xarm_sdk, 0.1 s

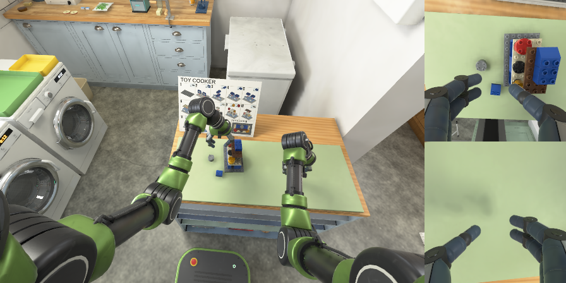R 522 -329 76, 0 0 -100, 4 100 0, 42, tips 0 -30 145, 12 29 146, -12 29 146. L 588 17 157, 0 0 -100, -2 -100 0, 40, tips 0 29 146, 12 -28 147, -12 -28 147. Base. Camera 106 6 884, 56 5 -83, 9 -100 0
right.set_servo_cartesian([522.1, -328.8, 76.0, 180.0, -0.1, 177.6])
right.set_gripper_position(285)
right.move_thumb(0.0, -30.4, 145.3)
right.move_index(11.5, 29.3, 146.3)
right.move_middle(-11.5, 28.8, 146.5)
left.set_servo_cartesian([588.0, 17.1, 157.1, 179.7, -0.3, -1.0])
left.set_gripper_position(266)
left.move_thumb(0.0, 28.7, 145.6)
left.move_index(11.5, -28.1, 146.6)
left.move_middle(-11.5, -27.8, 146.8)
base.move(0.0, 0.0, 0.0)

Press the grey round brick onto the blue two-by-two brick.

right.set_servo_cartesian([522.2, -329.1, 75.8, 180.0, -0.1, 177.6])
right.move_thumb(0.0, -30.4, 145.2)
right.move_index(11.5, 29.4, 146.2)
right.move_middle(-11.5, 29.1, 146.3)
left.set_servo_cartesian([585.5, 50.9, 118.7, 180.0, -0.2, -2.6])
left.move_thumb(0.0, 28.9, 145.6)
left.move_index(11.5, -27.8, 147.0)
left.move_middle(-11.5, -27.8, 146.9)
base.move(-0.1, 0.0, 0.0)
